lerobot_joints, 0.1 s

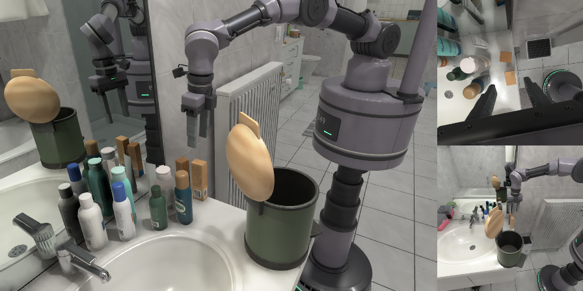R joints -13 66 44 -27 80 32, 668 129 216, 6 -6 -100, -64 -77 1, 57. Torso joints 321. Camera 794 865 586, -22 -86 -47, -97 25 0
{"j1.pos": -13.2, "j2.pos": 65.9, "j3.pos": 43.8, "j4.pos": -27.5, "j5.pos": 80.2, "j6.pos": 31.6, "grip.pos": 52, "t1.pos": 320.6}

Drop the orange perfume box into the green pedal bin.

{"j1.pos": -12.8, "j2.pos": 67.3, "j3.pos": 42.5, "j4.pos": -27.4, "j5.pos": 79.3, "j6.pos": 32.4, "grip.pos": 52, "t1.pos": 320.7}
